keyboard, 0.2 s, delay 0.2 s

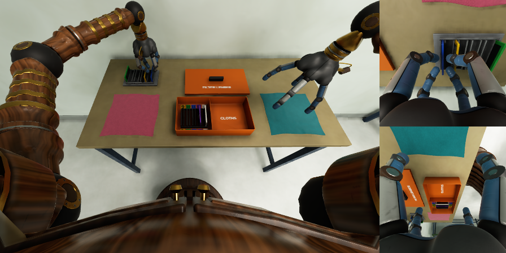R 415 467 418, -22 97 0, -68 -16 -71, 195, tips 0 -110 179, 109 0 179, 0 109 179, -109 0 179. L -239 589 730, 0 100 0, -70 0 -71, 32, tips 0 26 179, 26 0 179, 0 -26 179, -26 0 179. Base. Head 0 61. Camera 1528, 0 88 48, 100 0 0

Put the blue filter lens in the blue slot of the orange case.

L> f6 w1
